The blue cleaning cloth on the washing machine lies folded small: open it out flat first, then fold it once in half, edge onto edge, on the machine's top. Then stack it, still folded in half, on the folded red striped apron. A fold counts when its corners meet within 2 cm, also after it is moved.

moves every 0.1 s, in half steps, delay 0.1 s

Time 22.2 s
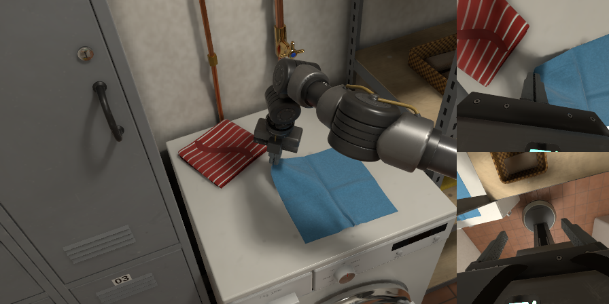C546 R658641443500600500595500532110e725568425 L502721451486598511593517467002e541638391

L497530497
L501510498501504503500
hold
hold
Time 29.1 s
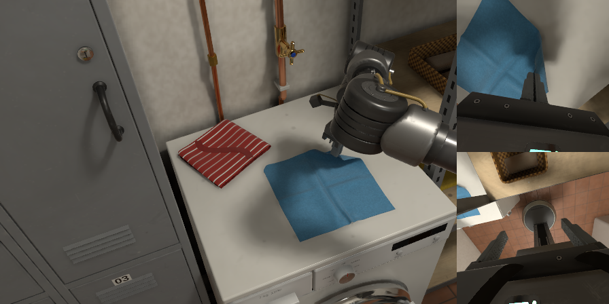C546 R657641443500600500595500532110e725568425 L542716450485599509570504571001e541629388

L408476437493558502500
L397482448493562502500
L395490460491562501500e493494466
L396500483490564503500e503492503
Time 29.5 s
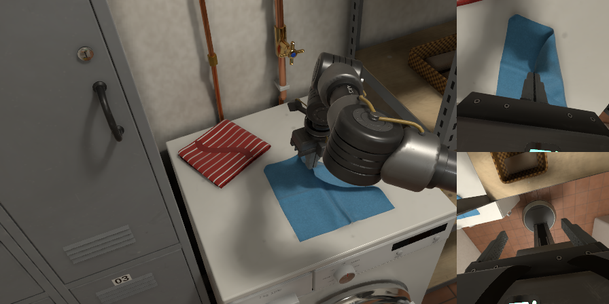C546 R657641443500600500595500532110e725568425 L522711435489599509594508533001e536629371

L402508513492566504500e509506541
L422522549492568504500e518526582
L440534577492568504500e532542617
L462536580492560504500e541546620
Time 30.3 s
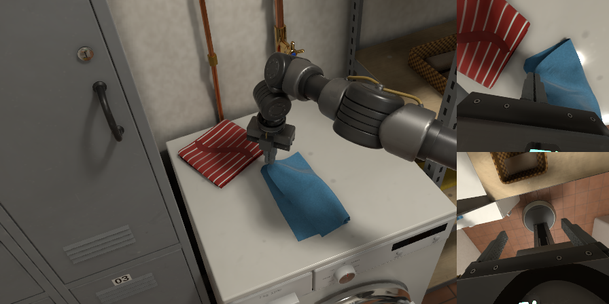C546 R657641444500600500595500532110e725568425 L500719450492599506592510461001e545638398

hold
hold
hold
hold
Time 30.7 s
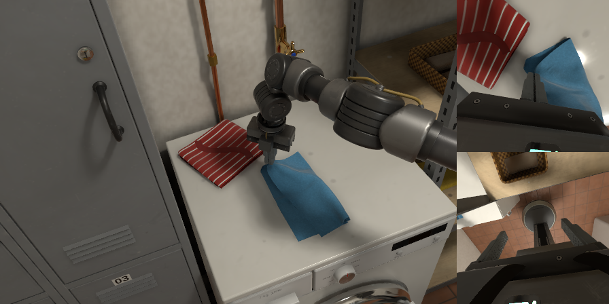C546 R657641443500600500595500532110e725568425 L500719450492599506591510461001e545639398

L501498503
hold
L502500501
hold
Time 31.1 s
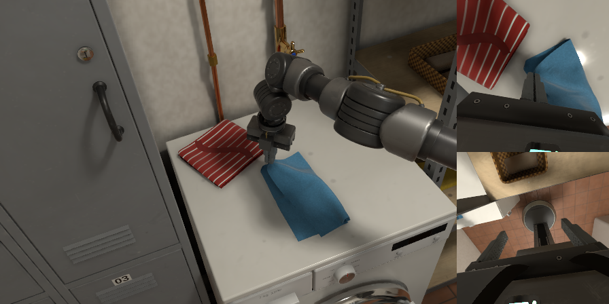C546 R657641443500600500595500532110e725568425 L500719450492599506591510461001e545639399

hold
hold
L495512515502502501500
L490528528503504503500
L492544525502506505500e511544525
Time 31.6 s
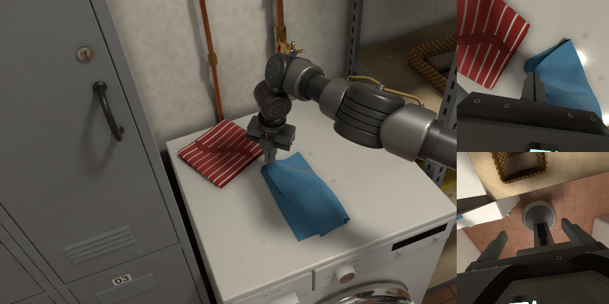C546 R657641443500600500595500532110e725568425 L500719451492599507591510461001e546639400

L495546513502506505500e497538503
L497532501e494520494
L501512498502500501500
hold
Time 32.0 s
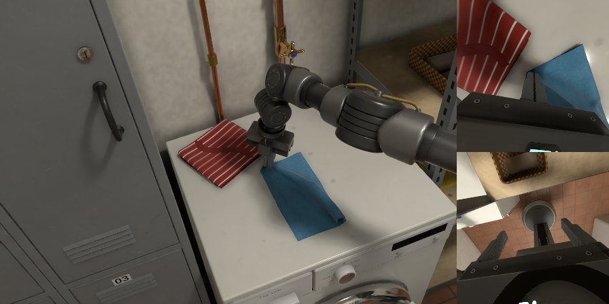C546 R657641444500600500595500532110e725568425 L498727454489599508590513458001e547646403

hold
hold
L499500502500500500510
hold
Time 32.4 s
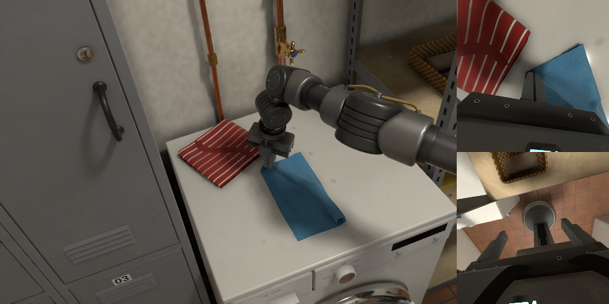C546 R657641443500600500595500532110e725568425 L499728454489599509590514458001e546646402

hold
hold
L501498498500500500506
hold
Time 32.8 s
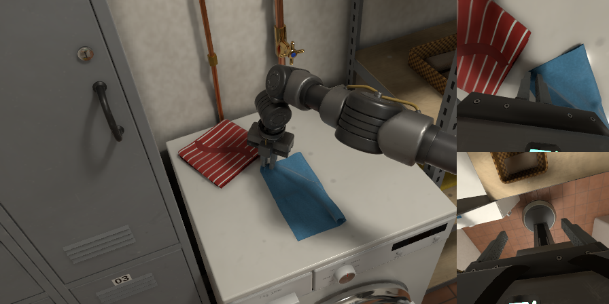C546 R657641443500600500595500532110e725568425 L498728454489599509590514458011e547646402

L500484500
L497462501
L505448485501492498500
L519450458503476497500
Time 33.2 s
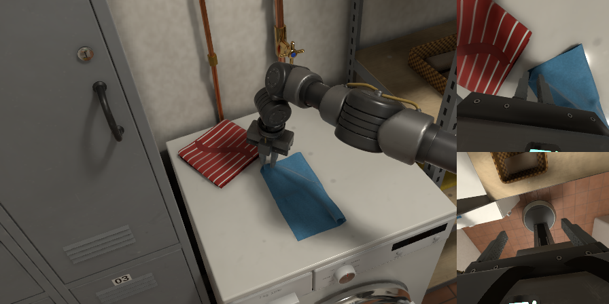C546 R657641443500600500595500532110e725568425 L498726454489599509590513458017e547644402

L531464428506458494507
L537480409509448492500
L543492400510442491500e450494356
L547498400510442489500e462504358
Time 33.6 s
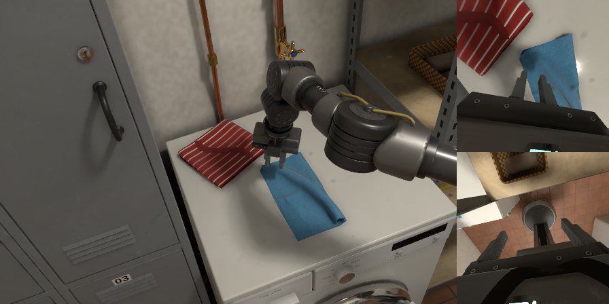C546 R657641443500600500595500532110e725568425 L503717442490599510598512482024e537638382

L549500400510442489500e473514364
L549500400510442491500
L541500411508446490509
L532500431507458492500
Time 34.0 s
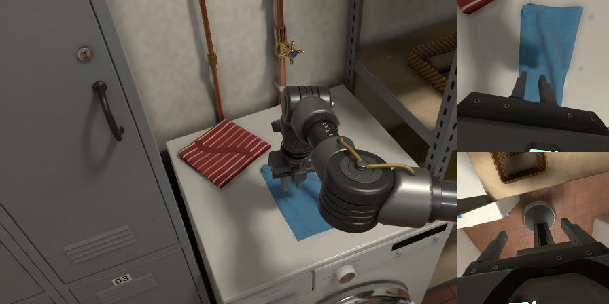C546 R657641443500600500595500532110e725568425 L513716422491599514597505522024e531641354

L522502455504472495500
hold
L504500495
hold
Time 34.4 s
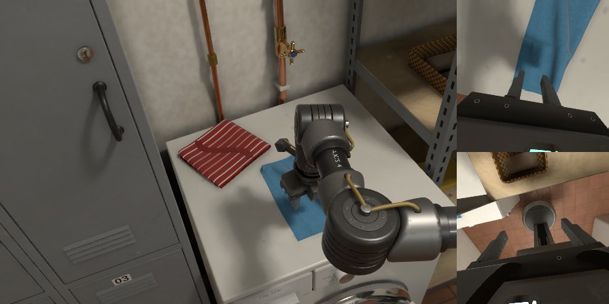C546 R657641443500600500595500532110e725568425 L517716412491598516590501543033e530645342

hold
hold
hold
hold
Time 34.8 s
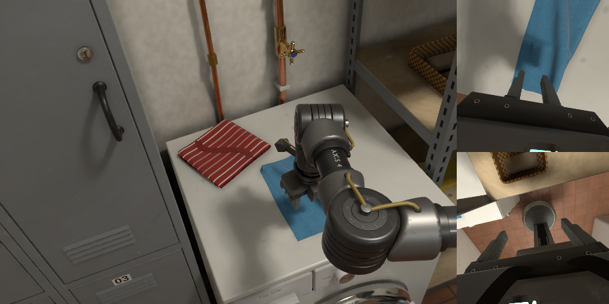C546 R657641443500600500595500532110e725568425 L517716412492598516591501543033e530644343

hold
hold
hold
L499500497
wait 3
